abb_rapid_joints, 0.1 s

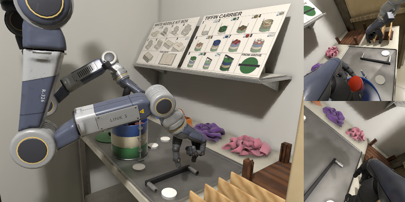R joints 9 -5 10 107 13 -67 -20, 425 -280 903, 0 0 -100, 100 0 0, 29, tips 15 17 124, 15 77 126, 6 44 74, -10 40 66, -21 39 59. L joints -18 12 2 107 28 -89 -17, 398 -3 991, -18 -18 -97, -70 71 -1, 21, tips 16 -22 124, 15 -71 125, 7 -45 63, -10 -42 56, -22 -42 51. Torso joints 704. Base. Camera -9 -741 1240, 54 81 -23, 83 -55 0
T_ROB_R: MoveAbsJ [9.3,-4.7,10.1,106.8,13.2,-67.1,-20.3], vmax, fine, tool0;
T_ROB_R: g_MoveTo 29.0;
T_ROB_R: Set_thumb [14.7,16.6,124.2];
T_ROB_R: Set_index [14.9,77.3,125.6];
T_ROB_R: Set_middle [6.3,43.8,74.1];
T_ROB_R: Set_ring [-9.8,40.2,65.8];
T_ROB_R: Set_little [-21.1,39.2,59.5];
T_ROB_L: MoveAbsJ [-18.3,11.7,2.1,106.7,27.9,-89.3,-17.3], vmax, fine, tool0;
T_ROB_L: g_MoveTo 21.0;
T_ROB_L: Set_thumb [16.0,-22.1,124.3];
T_ROB_L: Set_index [15.1,-71.0,125.1];
T_ROB_L: Set_middle [6.6,-45.2,62.5];
T_ROB_L: Set_ring [-10.5,-42.3,55.8];
T_ROB_L: Set_little [-22.1,-42.2,50.7];
Set_torso [704.4];
Set_base [0.0,0.0,0.0];

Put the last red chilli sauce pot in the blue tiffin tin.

T_ROB_R: MoveAbsJ [9.3,-4.5,10.1,106.6,13.1,-67.0,-20.2], vmax, fine, tool0;
T_ROB_R: g_MoveTo 28.8;
T_ROB_R: Set_thumb [14.8,16.5,124.2];
T_ROB_R: Set_index [14.9,76.8,125.6];
T_ROB_R: Set_middle [6.3,44.0,73.6];
T_ROB_R: Set_ring [-9.9,40.3,65.6];
T_ROB_R: Set_little [-20.8,39.1,59.5];
T_ROB_L: MoveAbsJ [-17.8,6.9,2.4,110.5,28.2,-89.2,-18.0], vmax, fine, tool0;
T_ROB_L: g_MoveTo 5.9;
T_ROB_L: Set_thumb [17.2,-36.0,121.3];
T_ROB_L: Set_index [17.2,-57.4,122.1];
T_ROB_L: Set_middle [6.6,-44.4,63.1];
T_ROB_L: Set_ring [-10.3,-42.1,56.1];
T_ROB_L: Set_little [-21.5,-41.8,51.0];
Set_base [-0.1,0.0,0.0];
